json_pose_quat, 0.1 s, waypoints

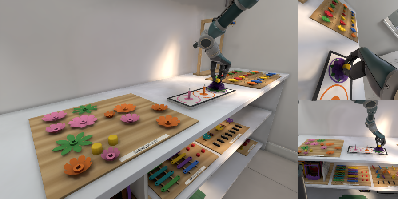R 269 -707 77, -1 0 -100, -55 -83 0, 16, tips 16 31 124, 23 61 124, 5 64 124, -10 43 56, -22 42 51. Base. Camera 100 158 261, 54 -77 -35, -82 -57 -2
{"arm": {"position": [0.269, -0.707, 0.077], "rotation": [0.000, 0.957, -0.289, -0.005], "gripper": 0.016, "thumb": [0.016, 0.031, 0.124], "index": [0.023, 0.061, 0.124], "middle": [0.005, 0.064, 0.124], "ring": [-0.010, 0.043, 0.056], "little": [-0.022, 0.042, 0.051]}, "base": [0.000, 0.000, 0.000]}

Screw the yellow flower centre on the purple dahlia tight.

{"arm": {"position": [0.268, -0.708, 0.077], "rotation": [0.000, 0.946, -0.324, -0.004], "gripper": 0.001, "thumb": [0.019, 0.051, 0.117], "index": [0.022, 0.053, 0.122], "middle": [0.005, 0.054, 0.120], "little": [-0.021, 0.041, 0.051]}}
